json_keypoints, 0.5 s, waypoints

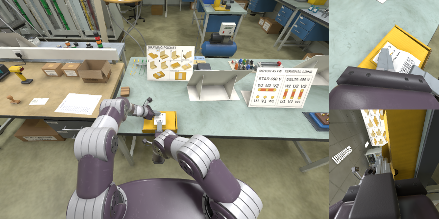R 525 32 69, 100 0 0, 0 0 -100, 0. L 613 43 69, 38 -67 -64, -87 -49 -1, 0. Base. Head 0 50. Camera 21 1 823, 64 0 -77, 0 -100 0
{"right": {"points": [405.3, 32.4, 68.8, 525.3, 32.4, 79.1, 525.3, 32.4, 58.7]}, "left": {"points": [567.0, 123.1, 145.5, 603.9, 38.2, 68.5, 621.3, 48.0, 68.6]}, "base": [0.0, 0.0, 0.000], "head": [-0.002, 0.873]}

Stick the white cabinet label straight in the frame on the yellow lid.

{"right": {"points": [405.3, 33.2, 70.8, 525.3, 32.3, 89.9, 525.3, 32.4, 51.9]}, "left": {"points": [565.2, 124.3, 141.1, 601.9, 39.6, 63.7, 619.4, 49.5, 63.8]}, "base": [-0.4, 0.4, 0.000], "head": [0.000, 0.873]}
